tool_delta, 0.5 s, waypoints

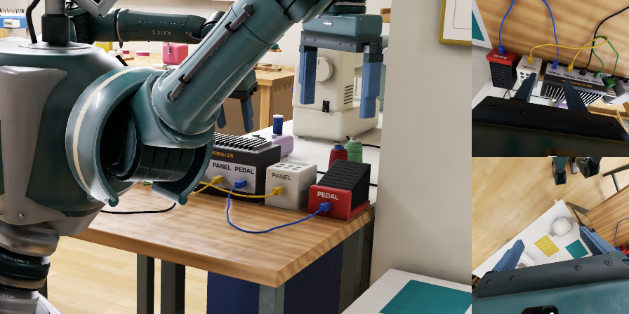R 143 168 1066, 0 100 0, -58 0 81, 110. L 8 306 1607, 18 93 31, -87 0 50, 55. Base. Camera 501, 1 23 97, 100 -3 0

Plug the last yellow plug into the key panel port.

R500500500 L501506492500500500500 B500500500
